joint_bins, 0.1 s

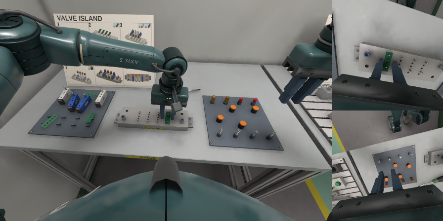R joints 138 68 -121 119 -69 95 -129, 363 -306 192, 0 0 -100, 7 100 0, 20. L joints 100 9 -108 89 -80 77 -107, 439 -5 33, 0 6 -100, 7 100 6, 26. Torso joints 358. Base. Head 0 48. Camera 108 0 429, 67 0 -74, 0 -100 0

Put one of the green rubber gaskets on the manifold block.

128 128 128 128 128 128 128 46 131 130 131 130 131 130 128 64 128 128 128 128 128 128
